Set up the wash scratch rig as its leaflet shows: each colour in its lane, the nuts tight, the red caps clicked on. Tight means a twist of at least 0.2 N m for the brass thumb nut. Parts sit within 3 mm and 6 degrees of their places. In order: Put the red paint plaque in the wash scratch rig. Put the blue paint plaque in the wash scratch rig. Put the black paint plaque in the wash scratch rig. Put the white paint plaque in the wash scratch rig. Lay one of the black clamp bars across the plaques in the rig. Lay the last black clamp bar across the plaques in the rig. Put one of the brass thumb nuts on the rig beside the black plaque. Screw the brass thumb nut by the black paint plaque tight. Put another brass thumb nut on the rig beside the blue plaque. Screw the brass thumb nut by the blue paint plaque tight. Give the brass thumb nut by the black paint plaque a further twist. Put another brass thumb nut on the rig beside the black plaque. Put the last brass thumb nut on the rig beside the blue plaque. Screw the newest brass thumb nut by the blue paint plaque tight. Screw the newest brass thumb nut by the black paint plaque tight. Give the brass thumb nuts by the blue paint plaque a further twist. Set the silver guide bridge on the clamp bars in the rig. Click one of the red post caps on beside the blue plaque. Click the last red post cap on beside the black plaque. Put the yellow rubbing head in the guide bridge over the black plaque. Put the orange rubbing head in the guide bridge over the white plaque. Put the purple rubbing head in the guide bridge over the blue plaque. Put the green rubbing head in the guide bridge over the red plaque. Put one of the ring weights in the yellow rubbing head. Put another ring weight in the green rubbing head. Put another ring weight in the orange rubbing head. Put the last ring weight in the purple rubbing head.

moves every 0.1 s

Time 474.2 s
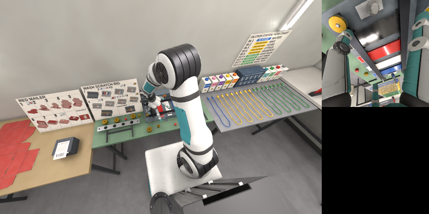C555 R496684378528595515584468544158t500411647i612463630m553573647r447573646l387464629e513545314 E486554

R500499492t500493497
R498499492
R496500492t500492497
R495500493t500490496
R495500495
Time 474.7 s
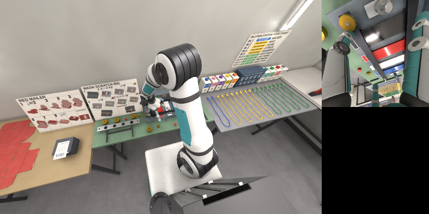C555 R496684374528595515583468545158t500413648i612463630m553573647r447573646l387464629e513544313 E486554

R494500496t500489495
R493499496
R492499497
R492499499
R494499501t500499500
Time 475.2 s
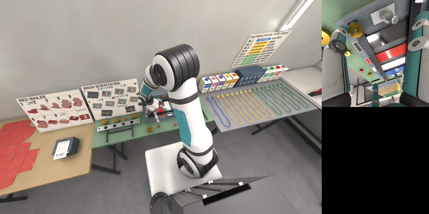C555 R493685373528595515583468546158t500402643i612463630m553573647r447573646l387464629e512545313 E486554

R496499501t500502501
R495499502t500504502
R495499503t500506503
R496499503t500506503
R497499504t500507503
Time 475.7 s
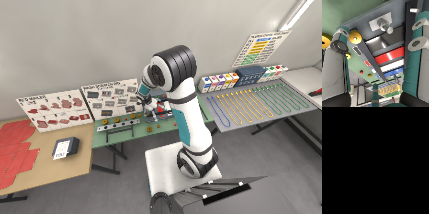C555 R490685374528595515583469545158t500405644i612463630m553573647r447573646l387464629e510546314 E486554

Rt500507503
Rt500507503
R501498500t500508503
Rt500508503
Rt500509503
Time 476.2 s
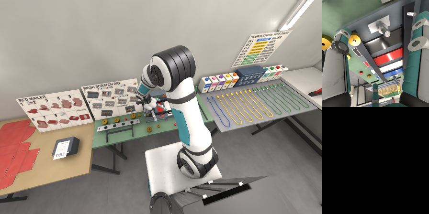C555 R489684375527595515583469545158t500407646i612463630m553573647r447573646l387464629e510546314 E486554

Rt500509503
Rt500509503
Rt500510503
R503499501
R502498503t500511504
R501498506
R502498508t500512504
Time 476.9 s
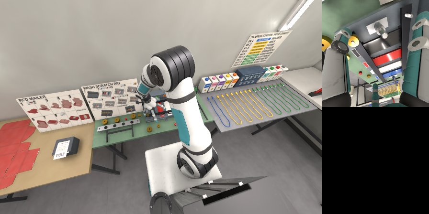C555 R488684377527595515584469545158t500407646i612463630m553573647r447573646l387464629e510546314 E486554

R504498508
R506499507t500513504
R507499506
R508499504t500512504
R509499503
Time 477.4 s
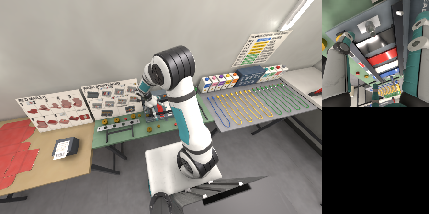C555 R490684380527595515584469544158t500417649i612463630m553573647r447573646l387464629e511547316 E486554

R509499501t500505502
R508499501t500497499
R507499500t500491497
R507499499t500491497
R507499497t500494498
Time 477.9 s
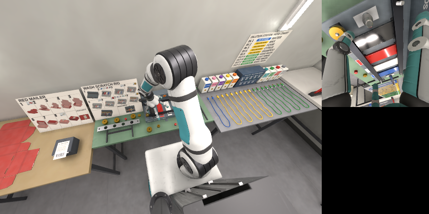C555 R493684381527595515584469545158t500414648i612463630m553573647r447573646l387464629e512547316 E486554

R508499495t500495498
R508499493t500495498
R506499491t500494498
R504499491
R503500492t500494498
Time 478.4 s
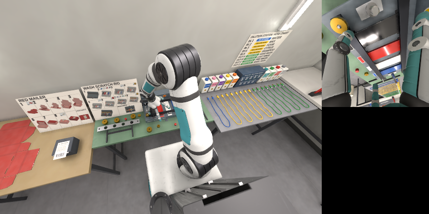C555 R496684378528595515584468544158t500413648i612463630m553573647r447573646l387464629e513545315 E486554

R501500493t500493497
R500500492t500492497
R498500491
R496499492t500490496
R494499494
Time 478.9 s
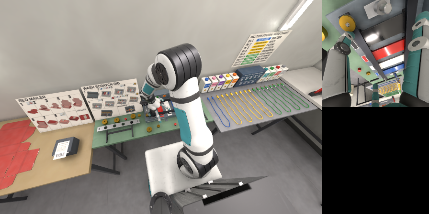C555 R495684375528595515583468545158t500415648i612463630m553573647r447573646l387464629e513544313 E486554

R493500495t500488495
R492500496t500487494
R490499498t500487494
R490498500t500489495
R491498502
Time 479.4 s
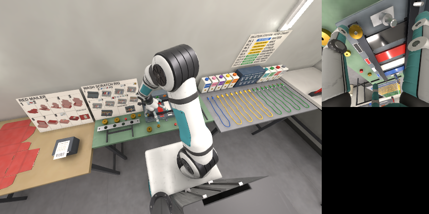C555 R492684373528595515583468546158t500401642i612463630m553573647r447573646l387464629e512545313 E486554

R494499502t500500501
R496499503t500507504
R496498504t500509504
R497498504t500508503
R498498503t500507502
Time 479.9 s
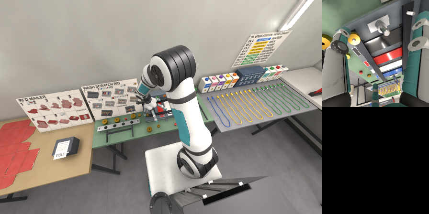C555 R489684375528595515583469545158t500406645i612463630m553573647r447573646l387464629e510546314 E486554

Rt500507503
Rt500507503
R502499500t500508503
Rt500509503
hold
Rt500509503
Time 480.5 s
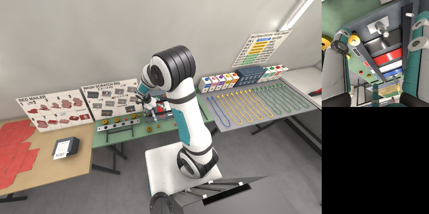C555 R488684375527595515584469545158t500407645i612463630m553573647r447573646l387464629e510546314 E486554

Rt500510503
Rt500510504
R502499503t500511504
R502499506
R503500507t500512504
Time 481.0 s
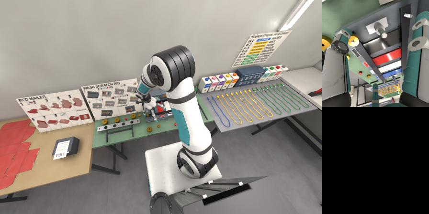C555 R488684376527595515584469545158t500408646i612463630m553573647r447573646l387464629e510546315 E486554

R504500507
R506499506t500512504
R507499505t500512504
R508500504
R510500503
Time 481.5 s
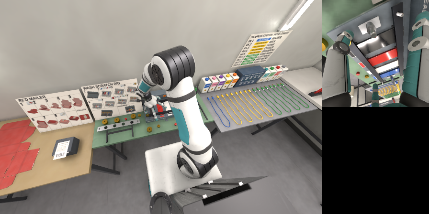C555 R489684380527595515584469544158t500412647i612463630m553573647r447573646l387464629e511547316 E486554

R510499501t500506502
R508499500t500498499
R507499500t500492498
R508500499t500491497
R508500497
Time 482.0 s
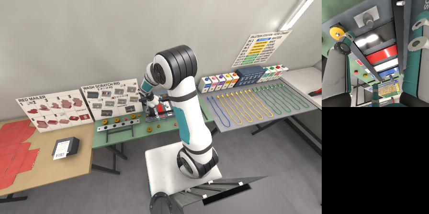C555 R493684381527595515584469545158t500414648i612463630m553573647r447573646l387464629e512547316 E486554

R508500495t500495498
R507500493t500495498
R505499492t500495498
R503499493t500494498
R502500493
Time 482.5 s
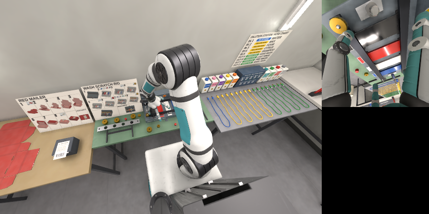C555 R496684378528595515584469544158t500413648i612463630m553573647r447573646l387464629e513545315 E486554

R501500492t500493497
R500500491
R498499491t500492496
R496499492t500490496
R494499493
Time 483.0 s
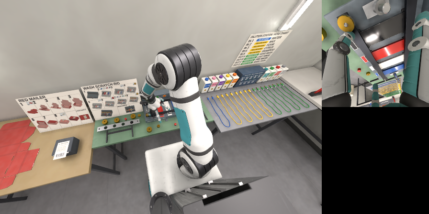C555 R496685375528595515584468545158t500416648i612463630m553573647r447573646l387464629e513544313 E486554

R493500494t500487495
R492499496t500485494
R491499498t500485494
R490499500t500484493
R489498502t500486494
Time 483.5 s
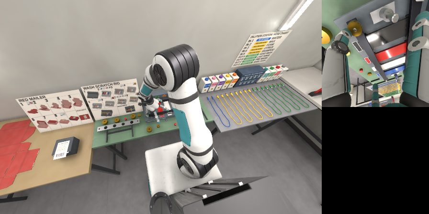C555 R493685373528595515583468546158t500405644i612463630m553573647r447573646l387464629e511545313 E486554

R491497503t500494497
R495499503t500503502
R497499503t500509504
R497499503t500510504
Rt500508503
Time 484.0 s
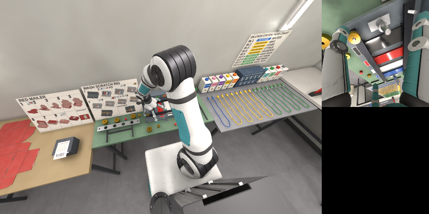C555 R489684375528595515583469545158t500404644i612463630m553573647r447573646l387464629e510546314 E486554

Rt500507503
Rt500507503
Rt500507503
Rt500508503
Rt500509504
hold
Rt500510504
Rt500510504
Rt500511504
R504499500
Rt500512504
hold
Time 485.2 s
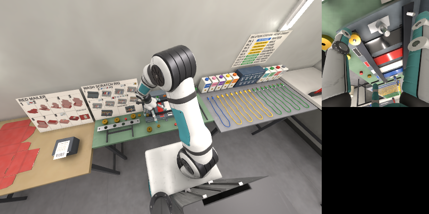C555 R489684375527595515584469545158t500408646i612463630m553573647r447573646l387464629e511546314 E486554

Rt500513504
hold
Rt500502499
Rt500501500
Rt500502500
hold
Rt500504501
Rt500503501
hold
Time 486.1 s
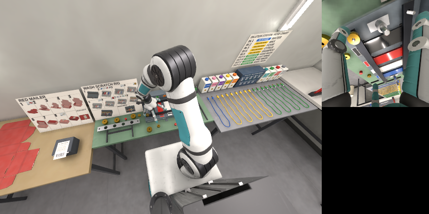C555 R489684375527595515584469545158t500405643i612463630m553573647r447573646l387464629e510546314 E486554

hold
Rt500503501
Rt500502500
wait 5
Rt500502500
hold
hold
R501496499t500507505
R500493498t500508506
R498489497t500509507
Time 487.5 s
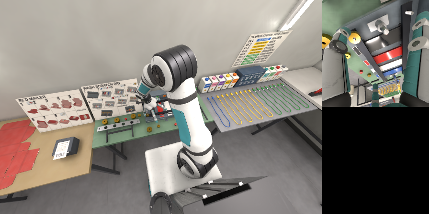C555 R489682375527595515584469545158t500408646i612463630m553573647r447573646l387464629e511545313 E486554

R497486496t500509505
R497488497t500504502
R499491498t500498499
Rt500496498
R501498499
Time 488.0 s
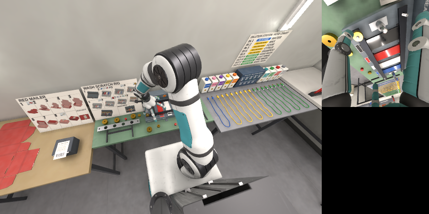C555 R487678374528595515584469545158t500411648i612463630m553573647r447573646l387464629e512543310 E486554

hold
hold
Rt500506502i497502503m498497502r502497502l504501503
Rt500533509i479508516m490487506r512485507l516507513
Rt500566507i446521527m477469510r526467510l554522527
Rt500590492i425528523m470459508r533459508l574530524
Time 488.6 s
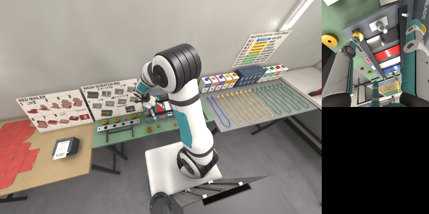C555 R487678374528595515584469545125t500440656i595470643m545562652r457561652l403470642e512543310 E486554

Rt500586473i432526512m471461504r530462503l571528514
Rt500554475i456516501m482475500
Rm491488499r510488499l522508498
Rt500505497i491503498m496495499r504495499l509503498
Rt500494505i492501492m492489491r507489491l508501492
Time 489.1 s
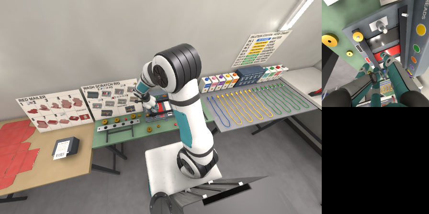C555 R487678374528595515584469545039t500524631i527495655m517525656r486524656l473498656e512543310 E486554

Rt500486510i493499476m495493475r502494476l509498477
Rt500482512i499496460m498496459r497499459l503495459
Rt500485509i506495464m503504462r494506464l494493460
Rt500487508m503508473l491495478
Rt500493504m501504488l493497493
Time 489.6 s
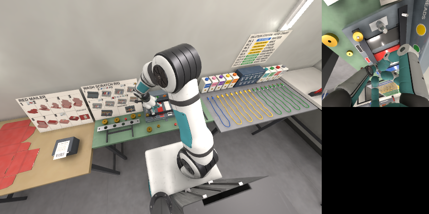C555 R487678374528595515584469545018t500506643i523493613m513518612r486519614l479493611e512543310 E486554

Rt500494503i503499497m503504496r498504497l496498497
Ri502499497r499502496
hold
Rl499500499
Ri500500499
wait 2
R500499498500498501500
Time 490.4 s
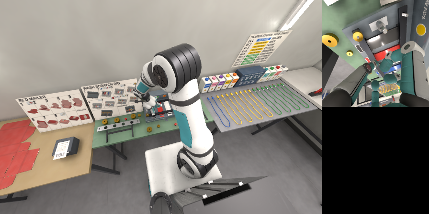C555 R487678374528595515584469545020t500500646i526491608m516521608r484522608l475492608e512543310 E486554

R499500497500495502500
R498500496501492502500
R496500496501489503500
R495501494501487504500
R495502494501487505500
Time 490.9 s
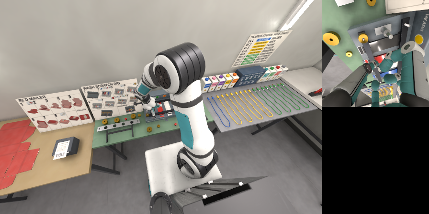C555 R485679372520596520576472558020t500500646i526491608m516521608r484522608l475492608e513541307 E486554

R494502494501486505500
R495502494501486505500
R495501494501486505500
R495501494501486505500
R495501494501486505500
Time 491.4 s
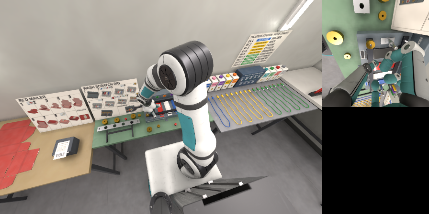C555 R481680369506597525561477576020t500500646i526491608m516521608r484522608l475492608e516539304 E486554

R495500495501486505500
R495500494501486505500
R496501494501486505500
R496502494501486505500
R495503495501487505500
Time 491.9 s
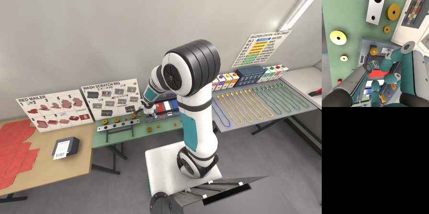C555 R477681366490596526541480589020t500500646i526491608m516521608r484522608l475492608e518538303 E486554

R494505495501489504500
R493507495501492503500
R494509496500495501500
R496510497
R497507498
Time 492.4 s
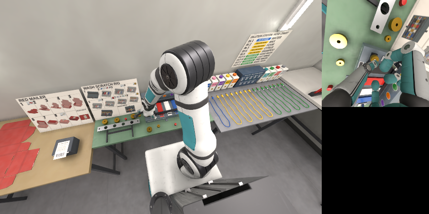C555 R474686365483595525529480594020t500500646i526491608m516521608r484522608l475492608e516539305 E486554

R498504498
R500502499
hold
R501499500
hold
hold
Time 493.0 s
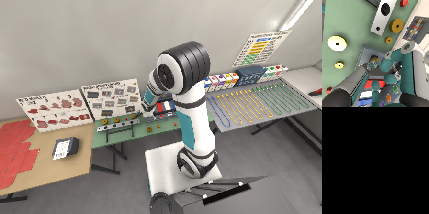C555 R473687364483595525530480594020t500500646i526491608m516521608r484522608l475492608e515540306 E486554

R502501499
R502503499
R502504499
R501503499
R501502499
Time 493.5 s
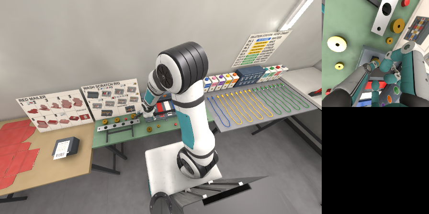C555 R473689364483595525530480593021t500502646i526491608m516521608r484522608l475492608e514541307 E486554

R501502499
R501502500t500498501
Rt500497502
R502502501t500496502
hold
Rt500495503
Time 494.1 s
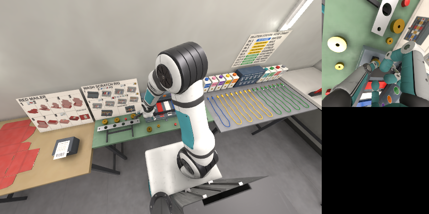C555 R473689364483595525530480593021t500502646i526491608m516521608r484522608l475492608e514541308 E486554

Rt500495503
hold
R501503500t500494503
R501504500
hold
Rt500493504
Rt500492504
Rt500492505
R501503501t500491505
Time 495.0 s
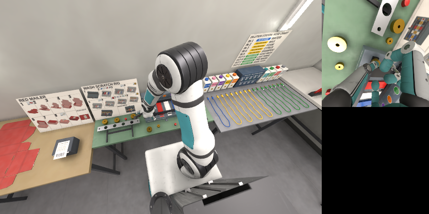C555 R472689364483595525530480593022t500503646i526491608m516521608r484522608l475492608e514541308 E486554

R500504501
R499504502t500491504
R498504502
R497503503t500490505
R498503503t500489505
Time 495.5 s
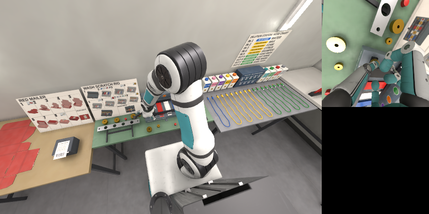C555 R472689365484595525530480593021t500502645i526491608m516521608r484522608l475492608e513541308 E486554

R498504503t500489506
R498504503t500489506
R498503503t500488506
Rt500489505
Rt500486506
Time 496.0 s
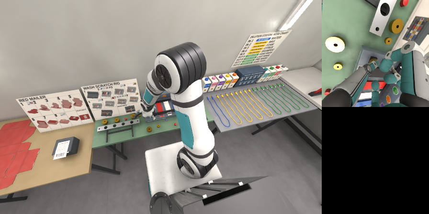C555 R471688365484595525530480593021t500501646i526491608m516521608r484522608l475492608e513541308 E486554

Rt500488505
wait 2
R498504501
hold
R497503500
R497503500
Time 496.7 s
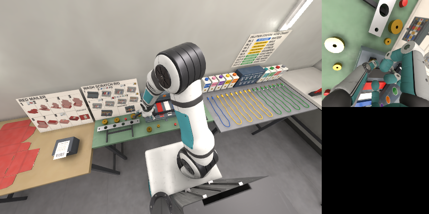C555 R471688365484595525530480593020t500500646i526491608m516521608r484522608l475492608e513541308 E486554

hold
R499504500
Rt500488506
Rt500488506
R499503500
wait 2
R499505500
R499507500
R499508500t500487507
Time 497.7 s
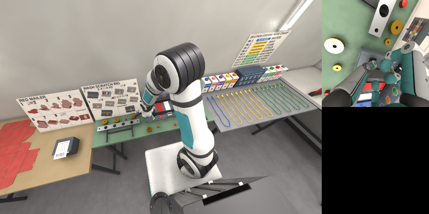C555 R470689365484595525530480593021t500501645i526491608m516521608r484522608l475492608e513542308 E486554

R499509501
R500509501t500485508
Rt500485507
R500510502t500480509
Rt500479509
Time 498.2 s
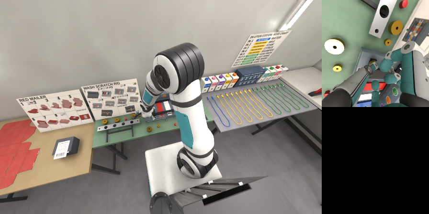C555 R470689365483595526530480593023t500504645i526491608m516521608r484522608l475492608e512542309 E486554

R500510502
R500510503
Rt500481508
R499511504
R499511505t500479509
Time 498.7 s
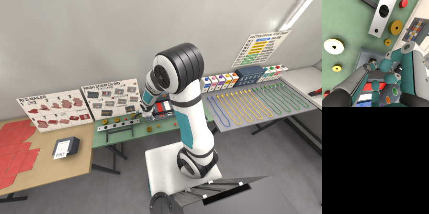C555 R470689366483595526530480593022t500503645i526491608m516521608r484522608l475492608e512542309 E486554

hold
R500509504t500478511
R500510504t500479510
R500511504t500479510
R499511504t500478510
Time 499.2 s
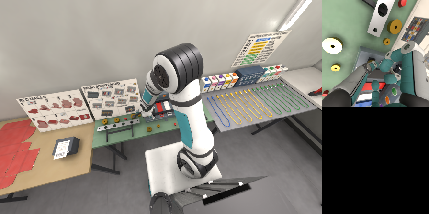C555 R470689367483595526530480593021t500502645i526491608m516521608r484522608l475492608e512542310 E486554

hold
Rt500477510
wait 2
R499511503t500476509
R499511504
Rt500476510
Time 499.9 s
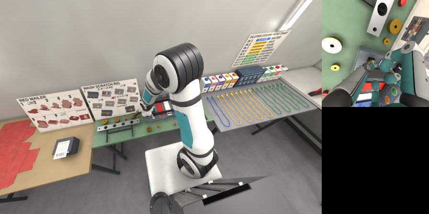C555 R470689367484595526530480593020t500501645i526491608m516521608r484522608l475492608e512542310 E486554

R499511504t500479510
R500511505t500478510
R500511506
hold
R500512505
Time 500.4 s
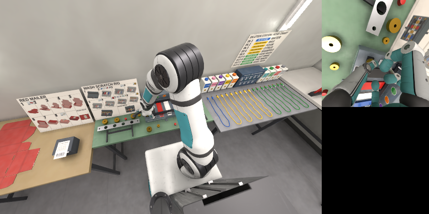C555 R470688368484595526530480593020t500500646i526491608m516521608r484522608l475492608e512542310 E486554

R500512505
R500511505
hold
Rt500480508
Rt500481508
hold
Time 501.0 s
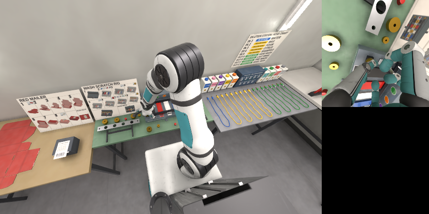C555 R470688369483595525530480593020t500499647i526491608m516521608r484522608l475492608e512542311 E486554

Rt500482508
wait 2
Rt500480508
R500511505
R501511506
Rt500482507
R502512505
